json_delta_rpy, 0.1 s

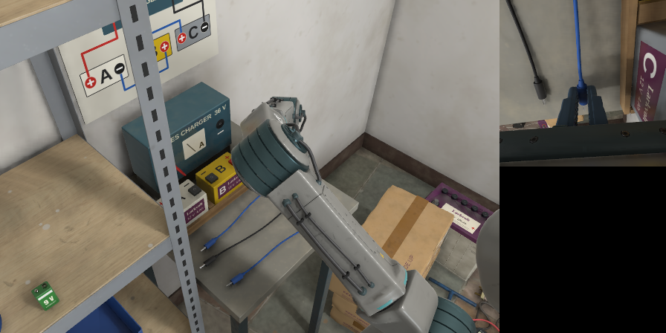R 591 -164 38, 3 -15 -99, 99 10 1, 12. Base. Camera -16 404 907, 56 -41 -72, -59 -81 -1

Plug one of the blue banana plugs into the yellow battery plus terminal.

{"arm": {"position": {"x": -0.1, "y": 1.8, "z": 6.5}, "rotation": {"roll": 2.3, "pitch": -0.9, "yaw": -0.7}, "grip": 0.00}}
